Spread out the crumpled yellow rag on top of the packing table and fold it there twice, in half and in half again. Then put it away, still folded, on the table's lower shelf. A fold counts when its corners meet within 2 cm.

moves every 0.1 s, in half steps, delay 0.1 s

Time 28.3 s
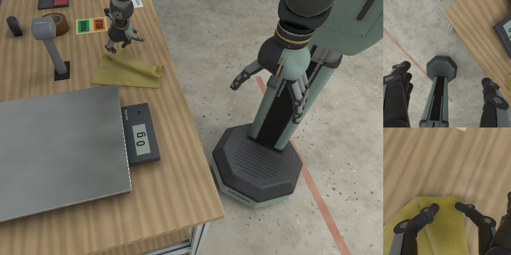C554 R431664463474591531571497571028t500476645i523602629m500522646r477603629e481540477 L542600340500600500413500550126t500576645i523426647m500426647r477426647e618517341

hold
hold
hold
R503502501
R504506502
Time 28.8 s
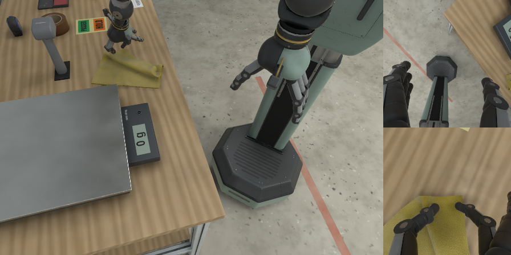C554 R431664463473591531570497571028t500476645i523602629m500522646r477603629e481540477 L542600340500600500413500550126t500576645i523426647m500426647r477426647e618517341

R504508502
R503508501
R503510501
R503510501
R503508501
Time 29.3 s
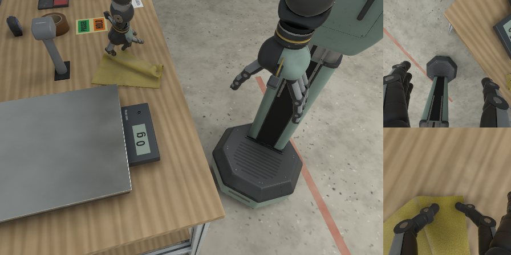C554 R431667463473591531570496571028t500476645i523602629m500522646r477603629e480542477 L542600340500600500413500550126t500576645i523426647m500426647r477426647e618517341

R503508501
R503510501
R501510502
R503498501t500499501
R504496502
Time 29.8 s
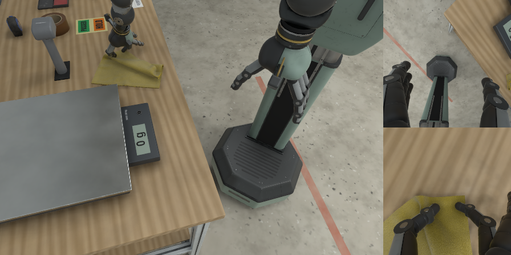C554 R431669463473591531570497571027t500477644i523602629m500522646r477603629e479544477 L543600340500600500413500550126t500576645i523426647m500426647r477426647e618517341

R502498503500500500500
hold
hold
hold
Rt500501500m500499500
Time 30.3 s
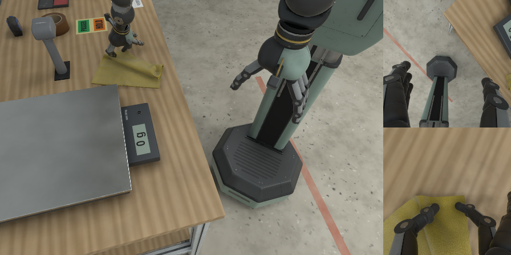C554 R431669463473591530570497571028t500476645i523602629m500522646r477603629e479544478 L543600340500600500413500550126t500576645i523426647m500426647r477426647e618517341

R501500502t500505500m500496500
R502502503
Rt500505500m500496500
R504502502t500505500m500496500
R504504502t500505500m500496500
Rt500505500m500496500
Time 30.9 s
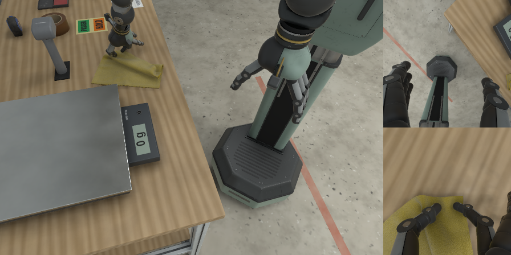C554 R430669463473591530570497571019t500481645i523602629m500518646r477603629e479544478 L543600340500600500413500550126t500576645i523426647m500426647r477426647e618517341

Rt500505500m500495500
R505504504t500505500
Rt500505500m500495500
Rm500495500
Rt500504500
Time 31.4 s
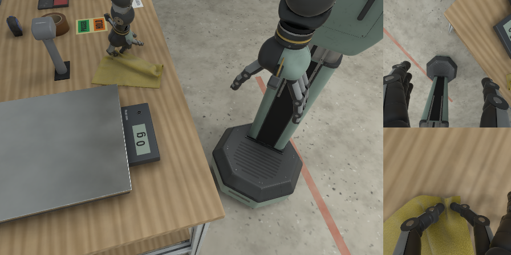C554 R430669463472591530570497571008t500487645i523602629m500513646r477603629e479544478 L543600340500600500413500550126t500576645i523426647m500426647r477426647e618517341

Rt500504500m500495500
R505506504t500505500m500495500
Rt500499500m500494500
R505504504t500502499m500496498
Rt500508497i500499501m500488495r500498501
Rt500513495i500497503m500482491r500495504
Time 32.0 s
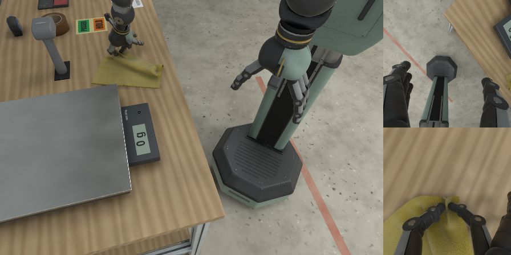C554 R430669463472591531570497571003t500488645i523602629m500509647r477603629e479544478 L543600340500600500413500550126t500576645i523426647m500426647r477426647e618517341

Rt500515494i500494505m500479490r500494505
Ri500494505r500494505
Ri500494505r500494505
Ri500494505r500494505
Ri500493505r500493505
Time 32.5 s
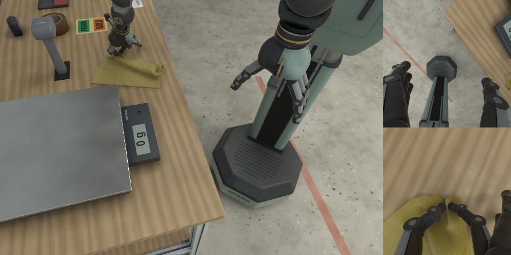C554 R430669463472591530570497571001t500489645i523596635m500508647r477595636e479544478 L543600340500600500413500550126t500576645i523426647m500426647r477426647e618517341

R503496501500500500500i500493504r500493504
R501490497498494501500i500493504r500496503
R498480492498484501500i500493504r500496502
R494462482498476501500i500493504r500495503
R491448473497470502500i500493504r500498501
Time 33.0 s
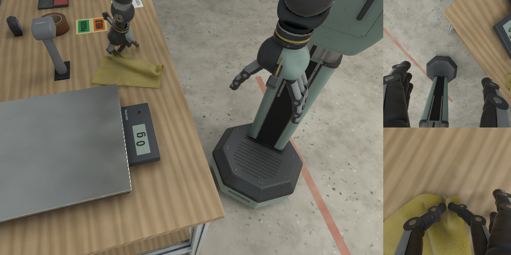C554 R429666462470591527564498577001t500490645i523586641m500509647r477587641e480542478 L542600340500600500413500550126t500576645i523426647m500426647r477426647e618517341

R486446464497464502500i500493503r500497501
R483454459500464500500r500498501
R479466457500464500500r500497501
R478480455500464500500i500499501r500496502
R478492455500464500500
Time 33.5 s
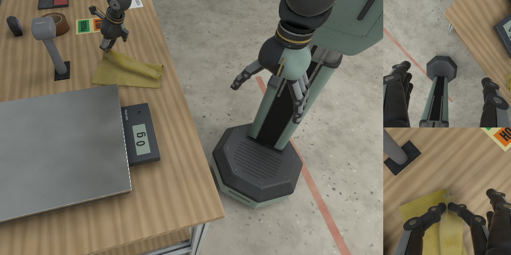C554 R424655450462592515536500593001t500489645i523578645m500508647r477582643e485532477 L543600340500600500413500550126t500576645i523426647m500426647r477426647e618517341

R478500455500466500500r500496501
R483504463498472501500
R491506473498478501500r500498501
R497504488
R501500497
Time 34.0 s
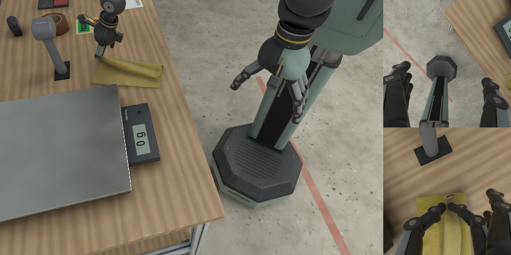C554 R419656440460592504511500599001t500489645i523578645m500508647r477578645e483534475 L542600340500600500413500550126t500576645i523426647m500426647r477426647e618517341

hold
hold
R500504493500498500500
R498512485
R496520477
R493526472501500502500
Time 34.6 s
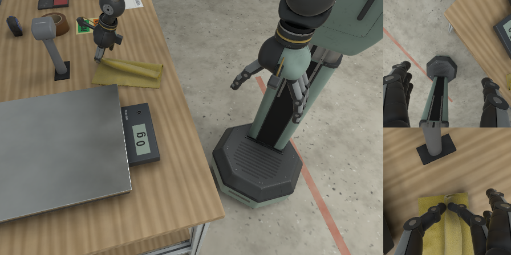C554 R418658438460592504510500600001t500489645i523578645m500508647r477578645e482536474 L543600340500600500413500550126t500576645i523426647m500426647r477426647e618517341

R496526477
R496518486
R500508493
hold
hold
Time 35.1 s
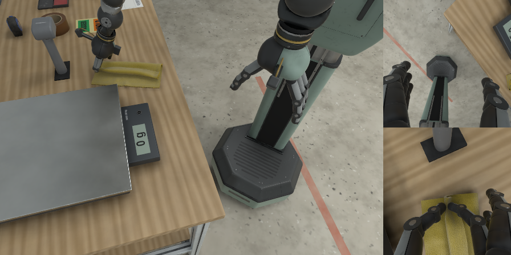C554 R416664433460591504510500600001t500489645i523578645m500508647r477578645e478542471 L542600340500600500413500550126t500576645i523426647m500426647r477426647e618517341

hold
Rt500513494m500481490
Rt500499499i500506497m500496497r500507496
R503496501t500472503i500514492m500526503r500517490
Rt500454500i500523485m500547500r500517490
Rt500456500m500549500r500513491
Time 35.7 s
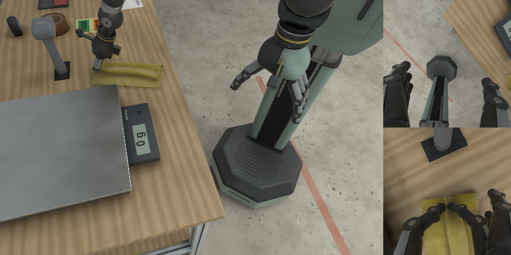C554 R416664433460591504510500600007t500486646i523582643m500510647r477583643e478542471 L542600340500600500413500550126t500576645i523426647m500426647r477426647e618517341

Rt500468497i500513490m500533497r500512491
Ri500506495r500509493
Rm500504499r500506495
Rr500503498
hold
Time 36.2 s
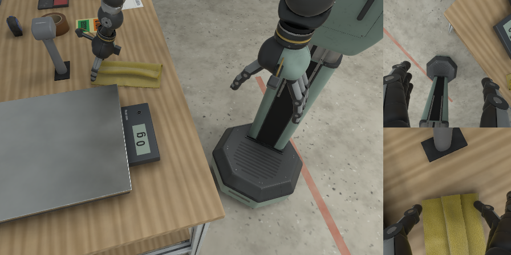C554 R416664433460591504510500600098t500442645i523602629m500558647r477601630e478542471 L542600340500600500413500550126t500576645i523426647m500426647r477426647e618517341

hold
hold
R503494501
R503476498
R504456495500504500500
R513450495496516498500
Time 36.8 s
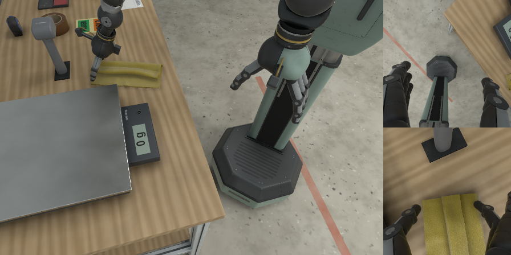C554 R416662433460591504510500600099t500441645i523603629m500558647r477603629e479541471 L542600340500600500413500550126t500576645i523426647m500426647r477426647e618517341

R523458500493530495500
R531476510489544493500
R537492515486554492500
R542500520485558490500
R542500520485560490500
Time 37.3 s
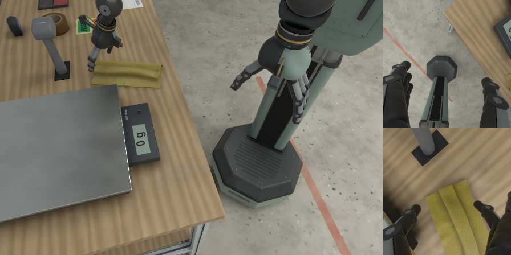C554 R422654434466594509541506591099t500441645i523603629m500558647r477603629e481537474 L543600340500600500413500550126t500576645i523426647m500426647r477426647e618517341

R540500521485560490500e501510518
R540500521485558490500
R542500520485558490500
R542500520485560490500
R540500521485558490500
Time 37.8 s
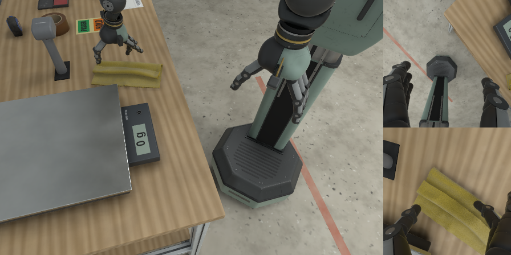C554 R433655439481598510583511554099t500441645i523603629m500558647r477603629e482540481 L543600340500600500413500550126t500576645i523426647m500426647r477426647e618517341

R540500521485558490500
R539502519485556490500
R536506518488552491500
R526518513494536490500
R514534504498518489500
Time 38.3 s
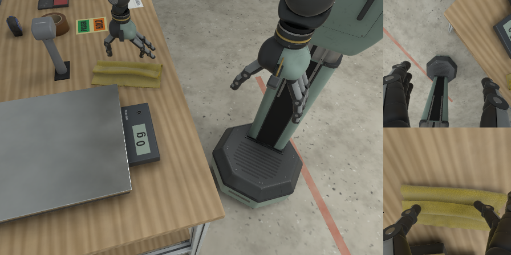C554 R443656444494600504600506503099t500441645i523603629m500558647r477603629e486542490 L543600340500600500413500550126t500576645i523426647m500426647r477426647e618517341

R504542495502506492500
R501538486503502494500
R502524471500500496500
R501510458
R501502451496500500500e481546483
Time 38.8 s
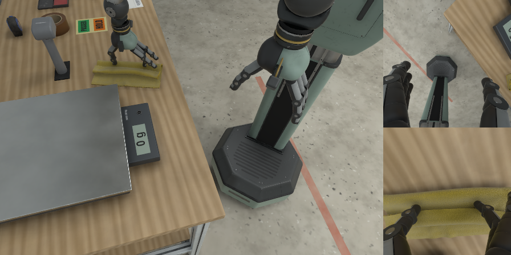C554 R444665441502600504600499494099t500441645i523603629m500558647r477603629e481552488 L542600340500600500413500550126t500576645i523426647m500426647r477426647e618517341

R502498448e483532480
R501496446496500500500e485512470
R502492448496500500500
R511474459
R518456475497500502500
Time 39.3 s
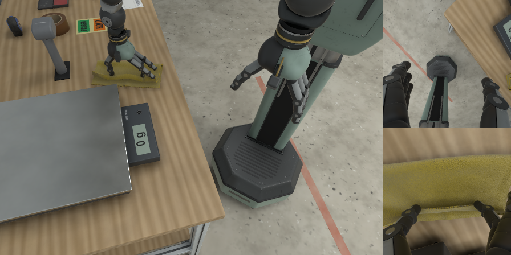C554 R444665426502600501600498494099t500441645i523603629m500558647r477603629e477558482 L542600340500600500413500550126t500576645i523426647m500426647r477426647e618517341

R520452486
R519460496
R510476501
R505492501
hold
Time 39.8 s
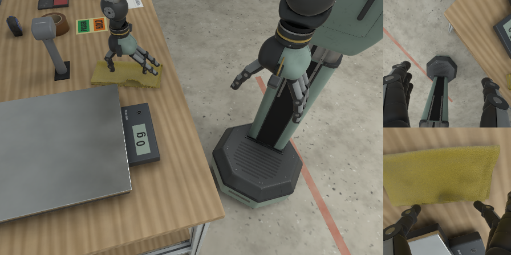C554 R447656422501600500600499494099t500441645i523603629m500558647r477603629e478555483 L543600340500600500413500550126t500576645i523426647m500426647r477426647e618517341

hold
R523498512t500503500m500499500e505494509
R546500524501498497500t500507500m500495500e513480518
R567502535t500510500m500492500e521470527
R579506540501500497500t500511500m500489500e525464531
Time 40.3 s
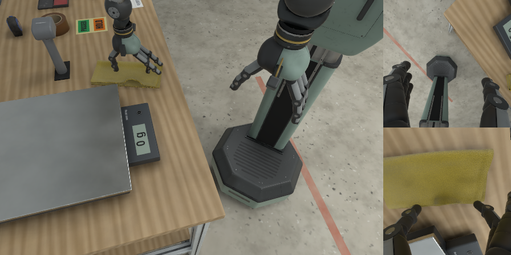C554 R452657424502600500600498494096t500443645i523603629m500557647r477603629e479553486 L542600340500600500413500550126t500576645i523426647m500426647r477426647e618517341

R565510532m500488500
R542518520t500506500m500488500
R519524509t500505500m500488500
R506524503499500498500t500505500m500488500
R501518502t500507500m500488500
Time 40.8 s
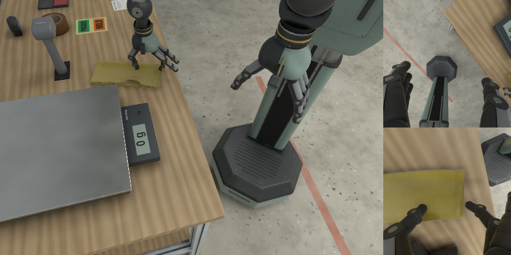C554 R465661431503600500600497494069t500453645i523603629m500541647r477603629e483548490 L543600340500600500413500550126t500576645i523426647m500426647r477426647e618517341

R504512502t500508500m500488500
R504506502t500509500m500495500
Rt500511500m500495500
Rt500512500m500496500
Rt500505500m500498500
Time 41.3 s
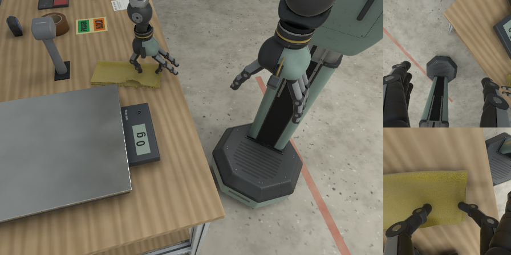C554 R465664431504600500600496494047t500463645i523603629m500528647r477603629e482550490 L543600340500600500413500550126t500576645i523426647m500426647r477426647e618517341

Rt500503499i500498502m500492498r500498501
Rt500507498i500495505m500486496r500496504
Rt500504500i500501500m500499500r500500499
R504502500t500504500i500501499r500502499
R503506498t500502501
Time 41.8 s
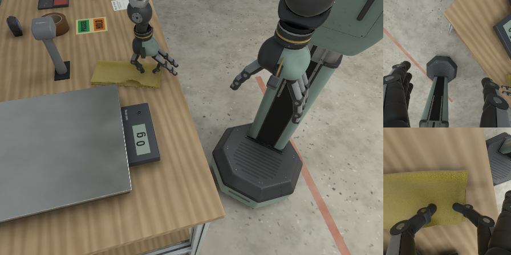C554 R465664431504600500600496494026t500472644i523600631m500517644r477600631e482550490 L542600340500600500413500550126t500576645i523426647m500426647r477426647e618517341

R502510499i500501498m500504501
R503510501i500503497
R503508501
R503508501i500502498
R503510501i500503498
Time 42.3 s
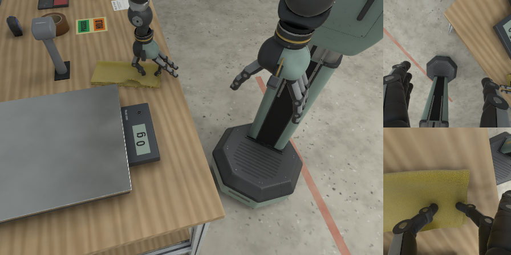C554 R465667431504600500600496494031t500474645i523600632m500523647r477603629e481553490 L542600340500600500413500550126t500576645i523426647m500426647r477426647e618517341

R503510501
R503498501i500504496
Ri500502498
hold
hold
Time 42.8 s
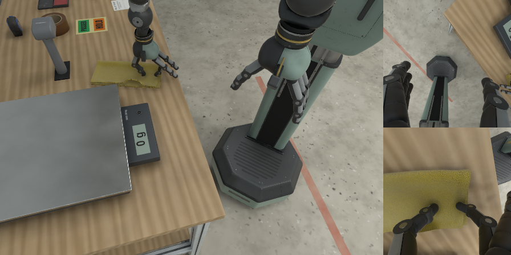C554 R465668431504600500600496494031t500475645i523602629m500524646r477603629e481554490 L543600340500600500413500550126t500576645i523426647m500426647r477426647e618517341

Rt500499500
hold
Rt500500501m500499500
Rt500504500m500496500
R503502501m500495500
Rt500505500
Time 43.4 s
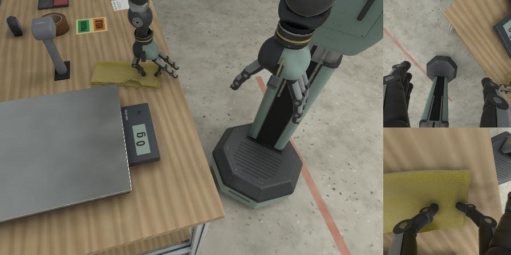C554 R465668431504600500600496494030t500475645i523603629m500523646r477603629e481554490 L543600340500600500413500550126t500576645i523426647m500426647r477426647e618517341

R505504501t500505500m500495500
Rt500505500m500495500
Rt500505500
Rt500505500m500495500
Rt500505500m500495500
